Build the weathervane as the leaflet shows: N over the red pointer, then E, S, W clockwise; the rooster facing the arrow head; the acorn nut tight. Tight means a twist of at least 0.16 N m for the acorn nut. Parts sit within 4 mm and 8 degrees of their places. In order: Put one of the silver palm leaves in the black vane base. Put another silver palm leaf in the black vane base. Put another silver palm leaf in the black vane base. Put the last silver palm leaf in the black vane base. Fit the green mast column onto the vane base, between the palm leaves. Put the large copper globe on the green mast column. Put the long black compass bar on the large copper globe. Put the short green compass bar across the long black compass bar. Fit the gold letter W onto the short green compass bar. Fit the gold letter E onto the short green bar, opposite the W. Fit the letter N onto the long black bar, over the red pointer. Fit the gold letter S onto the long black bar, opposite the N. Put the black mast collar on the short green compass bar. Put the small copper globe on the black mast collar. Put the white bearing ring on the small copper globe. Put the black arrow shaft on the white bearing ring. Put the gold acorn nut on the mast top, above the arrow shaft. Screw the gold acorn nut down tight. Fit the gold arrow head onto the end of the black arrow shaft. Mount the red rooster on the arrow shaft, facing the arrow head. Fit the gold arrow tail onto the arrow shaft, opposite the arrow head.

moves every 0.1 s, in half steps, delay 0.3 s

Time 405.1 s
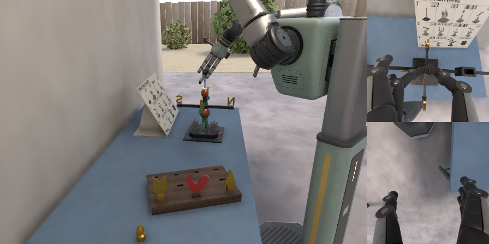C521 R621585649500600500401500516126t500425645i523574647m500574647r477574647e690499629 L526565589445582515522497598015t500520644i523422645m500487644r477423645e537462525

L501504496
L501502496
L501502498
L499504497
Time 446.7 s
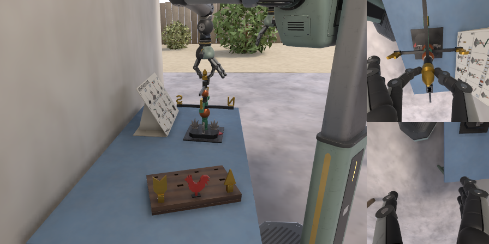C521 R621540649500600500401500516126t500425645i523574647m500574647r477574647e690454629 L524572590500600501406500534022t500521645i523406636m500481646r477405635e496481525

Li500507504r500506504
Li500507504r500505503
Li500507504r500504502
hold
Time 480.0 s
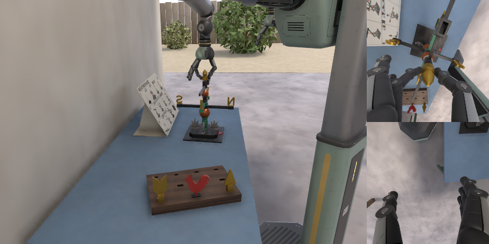C521 R621540649500600500401500516126t500425645i523574647m500574647r477574647e690454629 L524573590500600500600500492022t500521645i523419644m500482646r477423645e498474527

hold
L501498496500500500500m500513496
Lt500496499m500506498
Lt500501500m500501500
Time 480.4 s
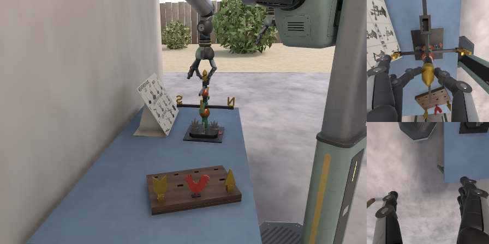C521 R621540649500600500401500516126t500425645i523574647m500574647r477574647e690454629 L524573590500600501594500466022t500521645i523419644m500481646r477423645e498473527

Lm500499500
Lt500501500
Lt500501500
Lt500502500m500499500
Lt500504500m500497499
Lt500503500m500496499
Li500496498r500495498
Li500488493r500486492
Li500487492r500485491
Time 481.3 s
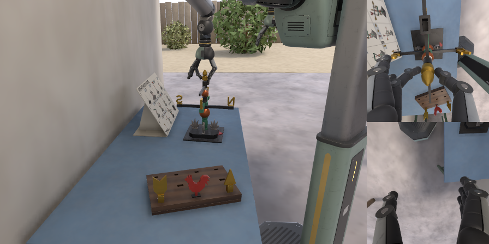C521 R621540649500600500401500516126t500425645i523574647m500574647r477574647e690454629 L524573590500600501594500465029t500524645i523419644m500478647r477423645e498473527

Li500489492r500487491
Li500491493r500488492
Li500491493r500491494
Lr500493495
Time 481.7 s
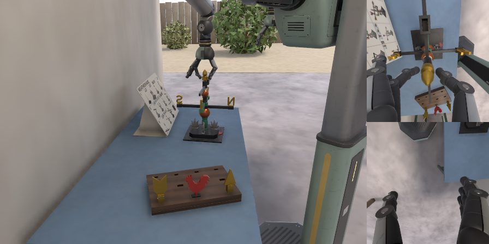C521 R621540649500600500401500516126t500425645i523574647m500574647r477574647e690454629 L524573590500600501594500465033t500526645i523408638m500475646r477410638e498473527

Li500496497
hold
hold
Li500499499r500498498
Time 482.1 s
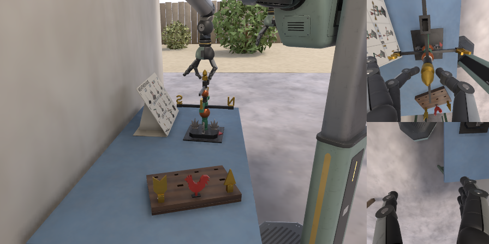C521 R621540649500600500401500516126t500425645i523574647m500574647r477574647e690454629 L524573590500600501594500465033t500526645i523399630m500475646r477399631e498473527

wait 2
L499498497500494500500
L499498497500472500500i500498498
L499500497500450500500
L499500497500440500500
L501500496500438500500
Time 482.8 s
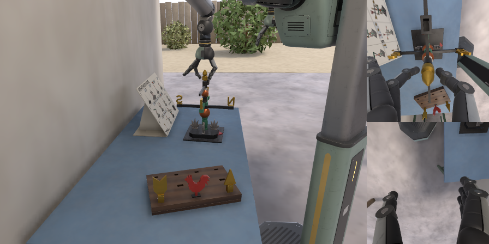C521 R621540649500600500401500516126t500425645i523574647m500574647r477574647e690454629 L524573590500600501597500474033t500526645i523399631m500475646r477399631e498473527

L501498496500440500500
L501498496502440501500
L501498496502440501500
L501498496501440498500
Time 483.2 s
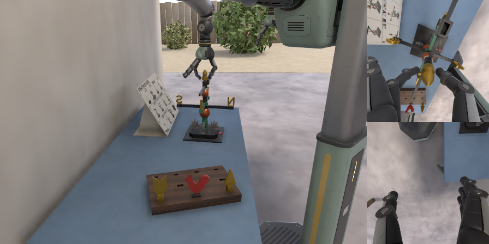C521 R621540649500600500401500516126t500425645i523574647m500574647r477574647e690454629 L524573590500600500598500520033t500526645i523399631m500475646r477399631e497477526

L499498497501440498500
L499500496500440500500
L501498498500440500500
L501498498500438500500
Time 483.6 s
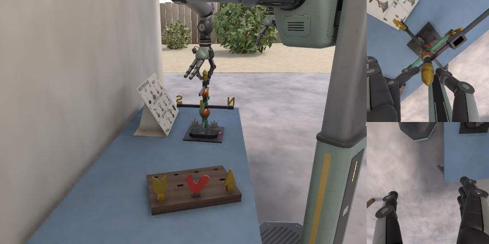C521 R621540649500600500401500516126t500425645i523574647m500574647r477574647e690454629 L524573590500600501579500562033t500526645i523399631m500475646r477399631e497480525

L501500496500440500500
L499500496500440500500
L499498496500438500500
L499498496501440498500
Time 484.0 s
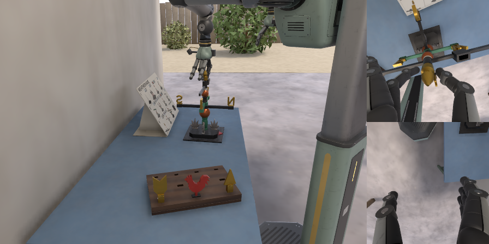C521 R621540649500600500401500516126t500425645i523574647m500574647r477574647e690454629 L524573590500600501543500590033t500526645i523399631m500475646r477399631e497482526

L499498497501440498500
L499498497500440500500
L501500496500440500500
L503500497500440500500
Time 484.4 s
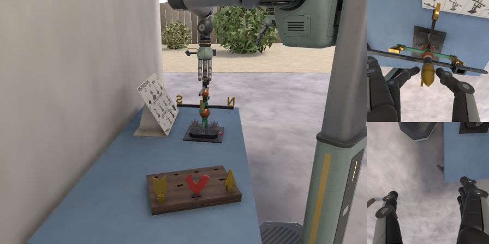C521 R621540649500600500401500516126t500425645i523574647m500574647r477574647e690454629 L524573590500600501497499600033t500526645i523399631m500475646r477399631e496485525

L499498496500438500500
L499498497500438500500
L499498497500440500500
L501498496500440500500
